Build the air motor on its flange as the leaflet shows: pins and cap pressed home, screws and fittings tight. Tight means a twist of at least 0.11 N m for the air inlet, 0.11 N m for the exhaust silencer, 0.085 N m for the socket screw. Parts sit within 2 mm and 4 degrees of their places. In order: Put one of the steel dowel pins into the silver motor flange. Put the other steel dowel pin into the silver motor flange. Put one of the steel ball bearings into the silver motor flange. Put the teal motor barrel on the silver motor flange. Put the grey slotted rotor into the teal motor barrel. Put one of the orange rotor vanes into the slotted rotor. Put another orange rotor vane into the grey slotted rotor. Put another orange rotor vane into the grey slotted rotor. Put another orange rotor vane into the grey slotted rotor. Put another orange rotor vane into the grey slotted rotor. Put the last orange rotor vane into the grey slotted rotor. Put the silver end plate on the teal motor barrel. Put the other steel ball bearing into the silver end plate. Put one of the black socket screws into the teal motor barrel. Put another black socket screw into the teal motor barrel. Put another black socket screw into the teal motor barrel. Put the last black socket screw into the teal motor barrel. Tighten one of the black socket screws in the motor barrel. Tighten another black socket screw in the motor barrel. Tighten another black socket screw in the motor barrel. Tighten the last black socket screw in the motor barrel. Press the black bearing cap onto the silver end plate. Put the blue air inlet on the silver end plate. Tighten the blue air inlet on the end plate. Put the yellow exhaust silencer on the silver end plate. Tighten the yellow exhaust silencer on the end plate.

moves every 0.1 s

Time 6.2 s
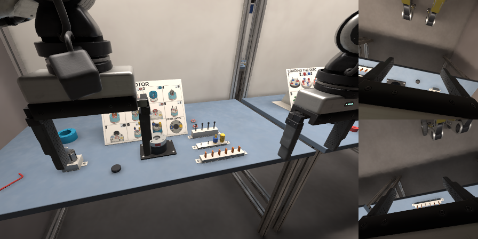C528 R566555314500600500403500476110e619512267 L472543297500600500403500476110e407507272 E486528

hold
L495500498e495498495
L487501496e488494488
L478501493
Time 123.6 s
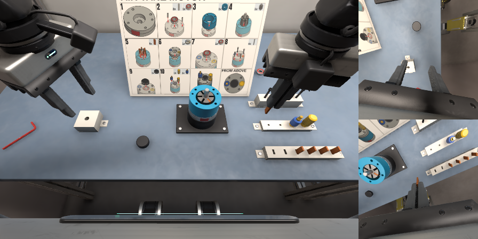C558 R546567303500600499597499476003e614515281 L450565301500600500465500406050e383515275 E500557

R462500516501509501500
R463499516500509501500e468491529
R464498517500510500500
R464498517501510500500
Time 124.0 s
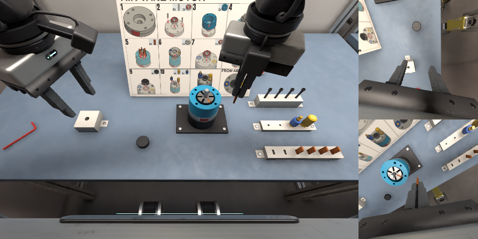C558 R530567311500600500593499462003e600511295 L450565301500600500465500406050e383515275 E500557

R465499516501509501500
R469504514500507501500
R474510511500506500500
R486515506
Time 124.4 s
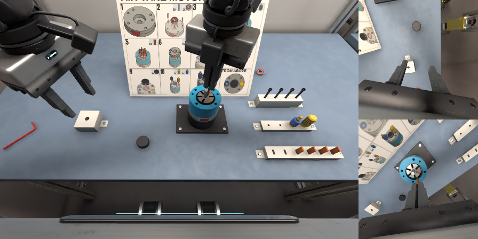C558 R516569317500600500587500451003e586511302 L450565301500600500465500406050e383515275 E500557

R496517502
R501513501
R501508500
hold
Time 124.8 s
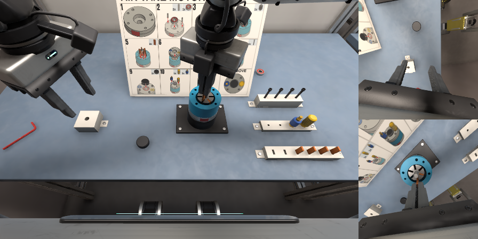C558 R515574317500600500587500451003e585514303 L450565301500600500465500406050e383515275 E500557

R500501500
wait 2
R500501501
hold
R499502501
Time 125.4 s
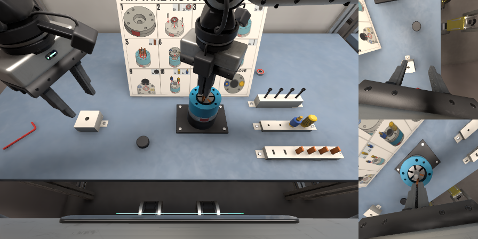C558 R515575317500600500587500451003e585514304 L450565301500600500465500406050e383515275 E500557

hold
R500501501
hold
R500500500
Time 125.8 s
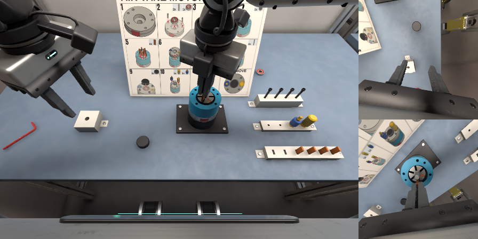C558 R515575318500600500587500451003e585515304 L450565301500600500465500406050e383515275 E500557

hold
hold
R500500499
R501500498
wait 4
R499500500
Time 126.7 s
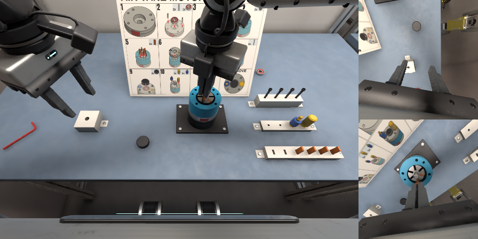C558 R515575317500600500587500451003e585515304 L450565301500600500465500406050e383515275 E500557

hold
R500501500
hold
R501502500
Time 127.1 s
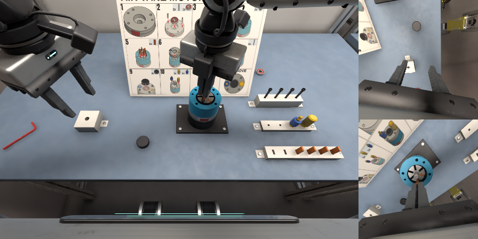C558 R515575317500600500587500451003e585515304 L450565301500600500465500406050e383515275 E500557

R500502500
R500502500
R500502500
R500502500
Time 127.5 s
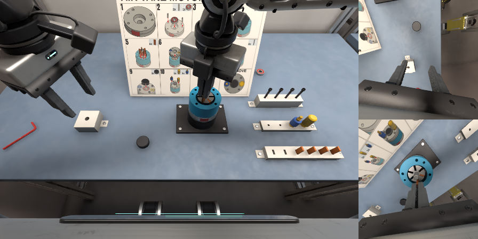C558 R515576317500600500587500451003e585515304 L450565301500600500465500406050e383515275 E500557

R500503499
R501504499
R501505500
R501505500
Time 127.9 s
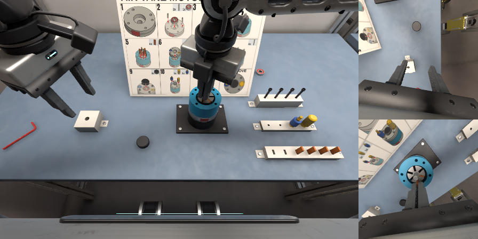C558 R515578317500600500587500451003e586516304 L450565301500600500465500406050e383515275 E500557

R500505499
R500505499
R500505499
R500505500
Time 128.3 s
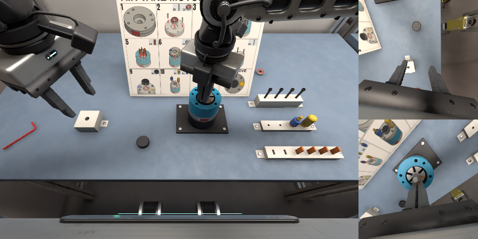C558 R515580317500600500587500451003e585517304 L450565301500600500465500406050e383515275 E500557

R500506501
R500506501
R500504500
R500502500
